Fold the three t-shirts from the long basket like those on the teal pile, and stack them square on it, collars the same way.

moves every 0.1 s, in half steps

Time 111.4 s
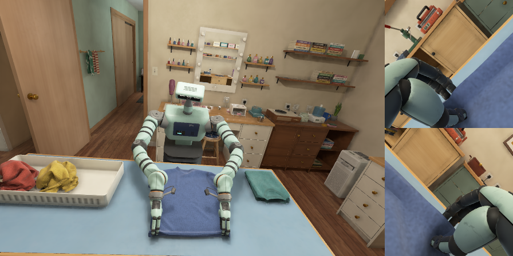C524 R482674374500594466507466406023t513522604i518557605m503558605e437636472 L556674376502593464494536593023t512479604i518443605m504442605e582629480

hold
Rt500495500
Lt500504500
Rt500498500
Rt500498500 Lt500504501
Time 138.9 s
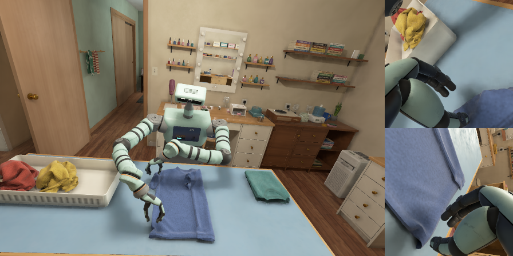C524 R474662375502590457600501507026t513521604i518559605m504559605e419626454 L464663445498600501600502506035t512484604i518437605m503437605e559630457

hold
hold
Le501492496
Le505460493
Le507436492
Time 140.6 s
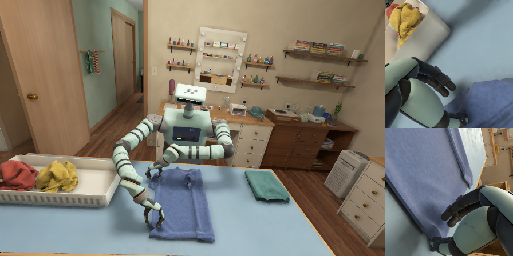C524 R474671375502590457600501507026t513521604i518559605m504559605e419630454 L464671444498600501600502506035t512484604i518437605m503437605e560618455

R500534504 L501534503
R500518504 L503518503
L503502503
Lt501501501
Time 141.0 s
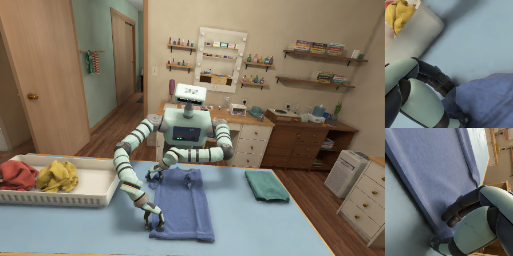C524 R474675376503590457600500507026t513521604i517559605m504559605e420633455 L464676445498600501600502506034t511484604i518437605m503437605e560621456

Rt500501500i501498500m500498500 L502502501t501499501i500502500m500502500
Rt500504500i500498500m500499500 Lt502493500i500505500
Rt501515496i500490498m500496499 Lt503477494i499515497m500508498
Rt500501500i500499500m499500500 Lt505463485i499524492m501513496
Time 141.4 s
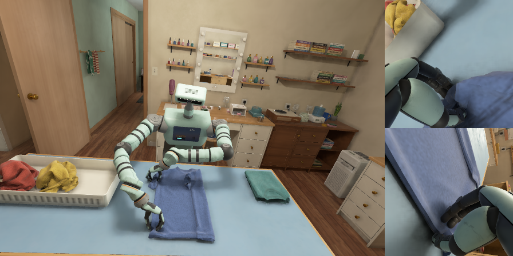C524 R474675376503590457600500507014t513529603i517554604m504556604e420633455 L464676445499600501600501506014t513471602i517447604m503442604e560621456

Rt501509497i500493498m500496499 Lt505465484i499523491m501514496
R499500502t502520492i500486495m500491497 Lt503480490i500514494m500510497
Rt505533482i500478490m501487495 Lt502486494i500512496m500505500
Rt504525486i500483492m500489496 Lt501492497i499509497m500503500
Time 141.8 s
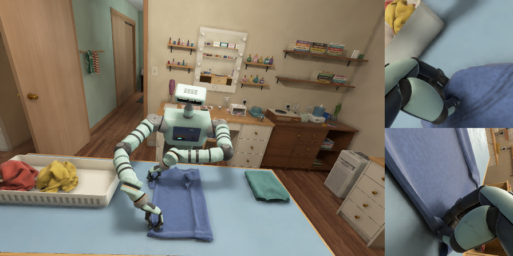C524 R474676376502590457600501507000t513536600i515549603m504549602e420633455 L464676444498600501600502506000t514463600i519451604m504450603e560621456

Rt504524486i500482492m500491497 Lt500494498i498508498m500503500
Rt505525485 Lt500496499i499507498m500502500
Rt505526485i502480491m501491497 Lt501494499i500509498m500503500
Rt504528483i500478489m501490496 Lt503482491i499516493m500507497
Ri499477489m500489495 Lt504475485i499522489m500511496
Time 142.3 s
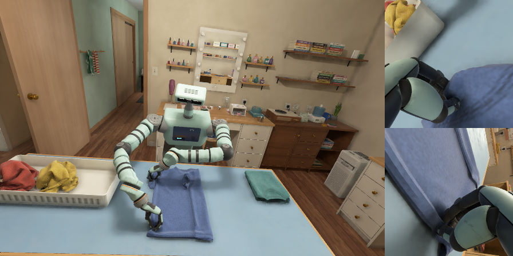C524 R474675376502590457600501507000t514537601i518549604m504548604e420633455 L464676445498600501600502506000t514463601i518451605m503451604e560621456

Rt504529481i499476488 Lt504472482i498524487m501512495
Rm500489495 Lt505472482
Rt504530481i500475487m502489495 Li499525487
Lt504471481m500511494
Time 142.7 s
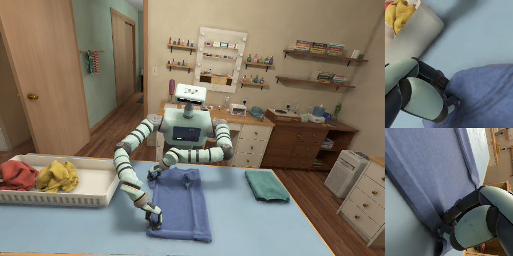C524 R474676376502590457600501507000t514537601i517548604m503543602e420633455 L464676444498600501600502506000t514462601i518451605m505452604e560621456

Ri499475487 Li498526486m499512494
Rt504530480m499492496
Li498527485m501512494
Rt504531480 Lt505470480
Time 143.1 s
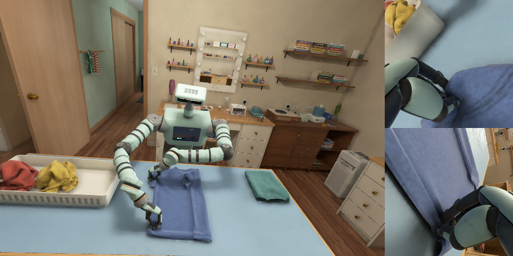C524 R474675376503590457600500507000t515537602i518548605m503541602e420633455 L464676445498600501600502506000t514462601i518451605m502456603e560621456

Ri498474486m501493496
hold
Rt504531479
R502498501499500502500i498473486 L504496501m500510495
R508488501498500506500i498473485m502495497 L512484503500500504500e515490500
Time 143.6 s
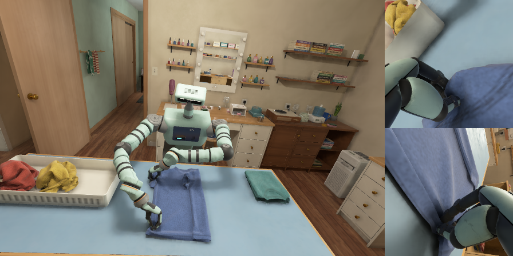C524 R474675376502590457600501507000t515538602i518548605m503539601e420633454 L464676444498600501600502506000t515462601i518451605m503455603e560621456

R516476502498500510500t504532479 L520468504499500508500
R524468505499500513500i498472485m501493497 L528462505499500508500i498528485
R527470507499500513500 L534464507499500508500t504470480
R528472505500500511500 L536468506501500509500i498529485
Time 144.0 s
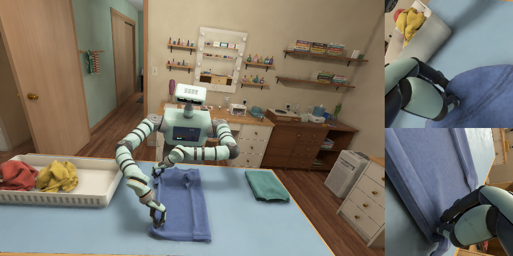C524 R478670376495590456599509507000t516538602i518549606m504539602e423628453 L470669445492600500599508506000t514461601i518450605m502458603e568617456

R528476505500500511500t503533478i498471484m501493496 L537472504501500509500
R530480506497500512500 L539476505501500509500t504469479i498530484m502509495
R533482505497500512500t504533477i498470483 L543480506499500508500
R535486505500500511500 L543484505499500508500
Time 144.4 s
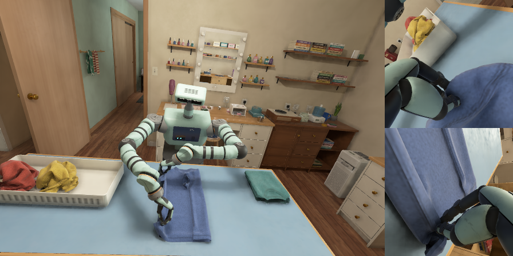C524 R484666376487589455598518507000t515539603i518549606m503538602e429624451 L478664445485599499599515506000t514461602i518451606m503457603e580617457

R532490506500500511500t504533477 L545488505501500509500m501510494
R534494507498500510500 L545492505501500509500t504468478
R535496505497500512500 L545498507501500509500i497530483
R533502505499500513500 L543504506499500508500
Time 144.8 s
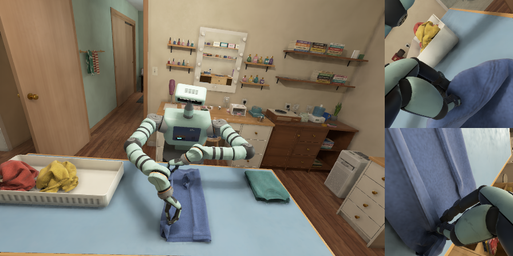C524 R491665377479587455596526507000t515539603i518549606m503537601e436621449 L488662446477597499597523506000t515461602i519451606m505457604e592620461

R533502505500500511500 L542508504499500508500
R530506506498500510500 L539512505501500509500
R527510507497500512500 L536516506501500509500
R526512506499500513500 L533520505499500508500
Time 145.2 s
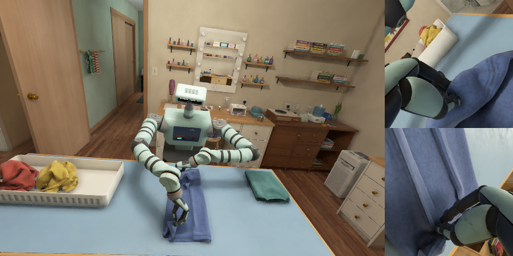C524 R498666377472584455594535506000t515539603i518549606m503537601e445621448 L497665447471596499595529506000t515461602i519451606m505457604e603625467

R524514505500500511500 L530522506500500506500
R519516506498500510500 L526524504501500507500
R513514505498500510500 L520522504499502508500
R505506504 L510512502
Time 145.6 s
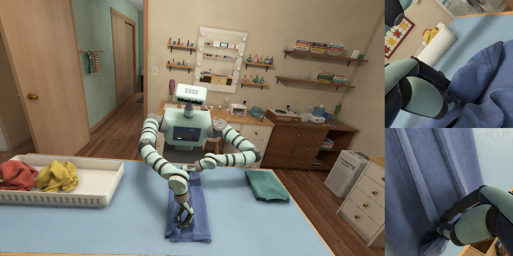C524 R503670377465582454590542506000t515539603i518549606m503537601e453621449 L502671447465594498593535506000t515461602i519451606m505457604e609631473

R500500504 L501502503500500500500
hold
hold
hold
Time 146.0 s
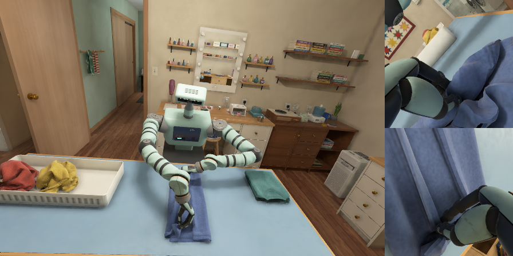C524 R503671377464582454590543506000t515539603i518549606m503537601e454621449 L503671447465593499593535506000t515461602i519451606m505457604e609631473

hold
R497496503 L497496503
R496496505
R496496505 L497498503
hold
